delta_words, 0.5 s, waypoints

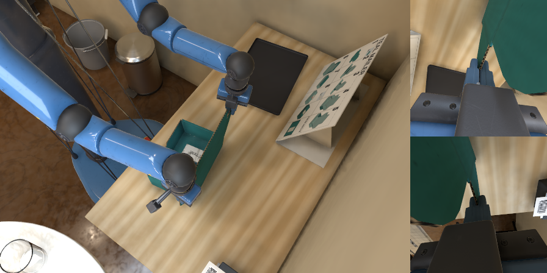R -104 914 293, -8 100 4, 80 8 -59, 3. L 44 916 587, -8 100 4, -95 -9 29, 6. Base. Camera 1912, -4 88 47, 100 4 0

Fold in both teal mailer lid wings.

R left 14 away 15 tipnear 2 cw 19 open 2 L left 20 up 1 away 3 tipaway 1 ccw 19 tipright 1 close 1 B500500500
